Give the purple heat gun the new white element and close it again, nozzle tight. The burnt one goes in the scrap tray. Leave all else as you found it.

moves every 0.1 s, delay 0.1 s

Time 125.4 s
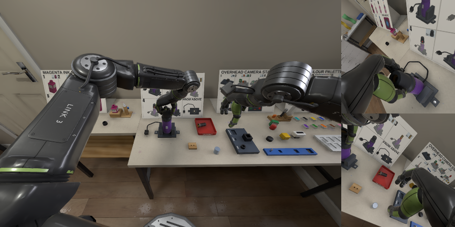C542 R555577330500600500502500600056t515511624i524582625m507582625r490541566l479539559e617541264 L494598362500600500586500449035t515478624i524428625m506428625r490460563l479461557e448530321

L499499500500545499500t503469490i498519495m499517494
L500499500500545500500r500500497l500500498e463494494
L500499499500545500500t502475493i498514497m500512496r500500497l500500498
L500499499500544500500t502477494i498513497m501511497l500500498
L501499499500541500500r499499498l500499498e464505492
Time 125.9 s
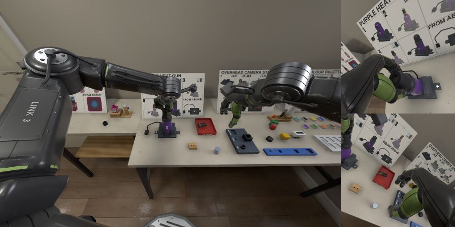C542 R555577330500600500502500600056t515511624i524582625m507582625r490541566l479539559e618541264 L494598363500600500527500404035t515479624i524428626m506429625r491460559l479460553e432527318

L501499498500536500500
L501499498500531499500
L501499499500526499500r500499499l500499499
L501499498500524500500t502474493i499515497m500513496e484505495
L501499498500524500500t501471491i499517496m500514495r500499499
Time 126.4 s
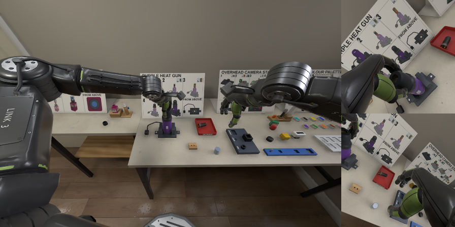C542 R555577330500600500502500600056t515511624i524582625m507582625r490541566l479539559e618541263 L494598363500600500468500405036t517479624i523428626m506429625r490459557l479459552e416531314

L502499498500525500500t500468489i499519495m500516494r500499499l500499499
L502499498500525499500
L502499497500525499500i498519495m500515495r500498499
L502499497500524500500t498468490
L503499496499519500500t495469490m500514495e499506501
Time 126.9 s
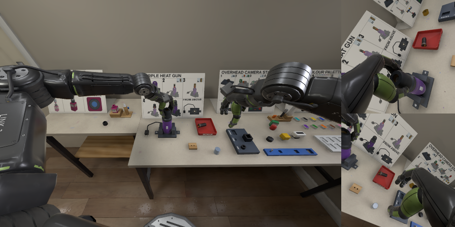C542 R555577330500600500502500600056t515511624i524582625m507582625r490541566l479539559e618541263 L494598363500600501431501428034t522478624i523427626m506431625r490457556l478458551e409535312

L503499496499513500500t491469490
L501498498501495500500
L501498497t488469489m501511495
L502498497500497500500
Lt489469489
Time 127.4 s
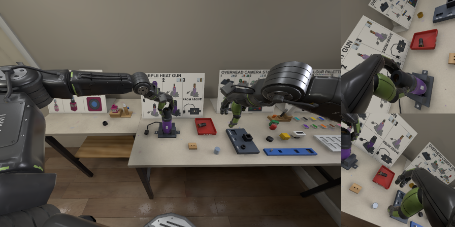C542 R555576330500600500502500600056t515511624i524582625m507582625r490541566l479539559e618541264 L493598364500600502428501431034t521478624i523427626m505431625r490457556l478458551e408535312

hold
L501498498t495484496i500510498m501506498
L501497498t501500500i500500501m500500501
Lt500502500i500498500m500498500
Lt500504500i500496500m500496500
L501493498500502500500t498509500i500490499m500488499r500501502l500501501
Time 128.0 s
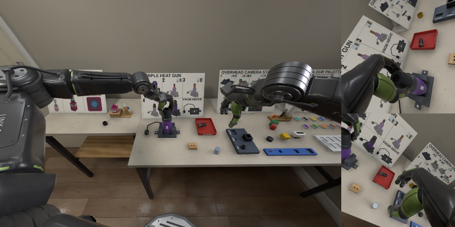C542 R555577330500600500502500600056t515511624i524582625m507582625r490541566l479539559e618541263 L494597363500600502427501431039t521481624i523425626m505429626r490457556l478458551e409535312

L500485498500504500500t496521500i500479499m500479500r500504503l501503503
L500474499499508501500t495518500i500483499m501478499r500501505l500501504
L500464499499512501500t496511500i501491500m501487500r500501504l500501503
L497461495499514500500r500499505l500501506
L489466491500513500500r500501505
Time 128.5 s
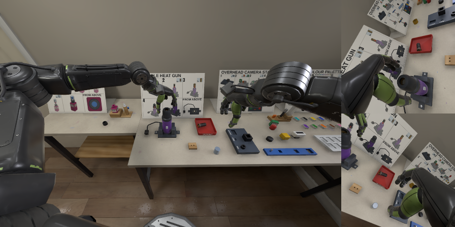C542 R555577330500600500502500600056t515511624i524582625m507582625r490541566l479539559e618541264 L494585363500600501418500442081t516501625i523405626m506405625r490459561l478460555e407533311

L477475488500512500500t499499500
L466484484499511500500r500500502
L459489481499510500500r500500501l501500501
L459491481499510500500
L465493484499509500500e478506482
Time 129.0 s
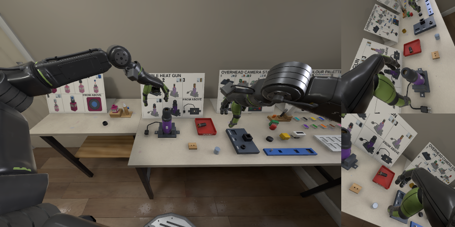C542 R555577330500600500502500600056t515511624i524582625m507582625r490541566l479539559e618541264 L478574355500600500408500461080t515500625i524406626m506405626r490460566l479461560e394537302

L475495488499506501500
L487496493500503501500
L496498497
hold
L500499499499500500500
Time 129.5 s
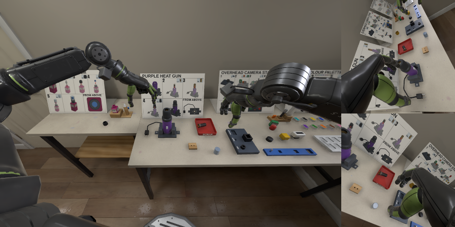C541 R555577330500600500502500600056t515511624i524582625m507582625r490541566l479539559e618541264 L469573352500600500405500469080t515500625i524406626m506405626r490460566l479461560e390539298

hold
hold
hold
hold
hold
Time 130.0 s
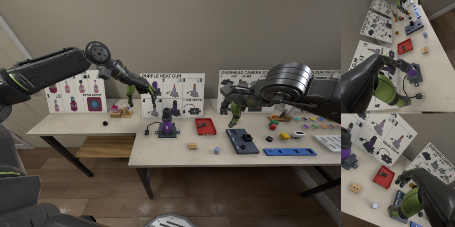C542 R555577330500600500502500600056t515511624i524582625m507582625r490541566l479539559e618541264 L469573352500600499405500469080t515500625i524406626m506405626r490460566l479461560e390539298

hold
hold
hold
hold
hold
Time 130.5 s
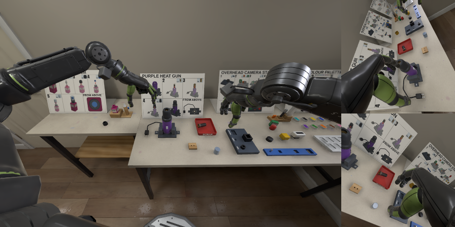C542 R555577330500600500502500600056t515511624i524582625m507582625r490541566l479539559e618541264 L469573352500600499405500469080t515500625i524406626m506405626r490460566l479461560e390539298

done
